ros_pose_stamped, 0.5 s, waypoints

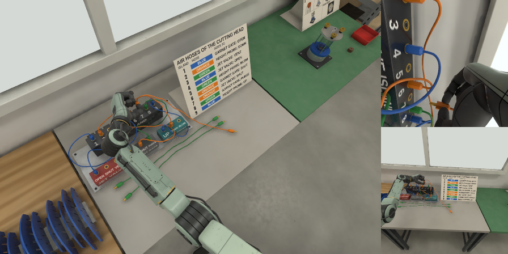R 910 45 167, 28 -83 -48, 96 26 10, 1, tips 23 39 129, 26 66 130, 8 54 76, -13 52 68. Base. Camera 384 187 948, 36 -30 -88, -52 -85 7
pose: {position: {x: 0.9095, y: 0.0449, z: 0.1675}, orientation: {x: 0.542, y: 0.668, z: -0.273, w: 0.431}}
gripper: {position: 0.0015}
thumb: {thumb_x: 0.0226, thumb_y: 0.0391, thumb_z: 0.1287}
index: {index_x: 0.0258, index_y: 0.0659, index_z: 0.1301}
middle: {middle_x: 0.0079, middle_y: 0.0535, middle_z: 0.0757}
ring: {ring_x: -0.0134, ring_y: 0.0519, ring_z: 0.0675}
base: {forward: 0.0000, left: 0.0000, turn_left: 0.000}

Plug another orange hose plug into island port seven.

pose: {position: {x: 0.9140, y: 0.0438, z: 0.1326}, orientation: {x: 0.527, y: 0.664, z: -0.280, w: 0.451}}
gripper: {position: 0.0004}
thumb: {thumb_x: 0.0236, thumb_y: 0.0441, thumb_z: 0.1272}
index: {index_x: 0.0258, index_y: 0.0609, index_z: 0.1271}
middle: {middle_x: 0.0079, middle_y: 0.0545, middle_z: 0.0757}
ring: {ring_x: -0.0133, ring_y: 0.0520, ring_z: 0.0676}
